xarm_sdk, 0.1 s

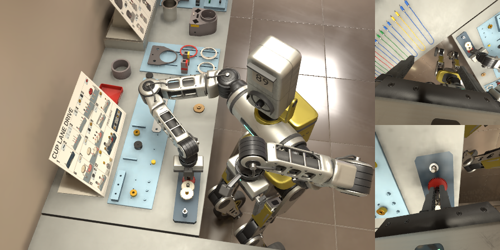R 312 -87 57, 0 0 -100, -84 54 0, 12. L 331 231 474, 0 0 -100, 0 -100 0, 110. Base. Camera 714 584 1482, -30 -50 -81, -85 52 -1
right.set_servo_cartesian([311.6, -86.9, 57.5, 179.8, 0.0, -122.4])
right.set_gripper_position(90)
left.set_servo_cartesian([331.1, 231.4, 474.2, -180.0, 0.0, 0.0])
left.set_gripper_position(850)
base.move(0.0, 0.0, 0.0)

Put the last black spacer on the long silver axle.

right.set_servo_cartesian([311.4, -86.9, 57.3, 179.8, -0.1, -122.4])
right.set_gripper_position(0)
base.move(-0.1, 0.0, 0.0)
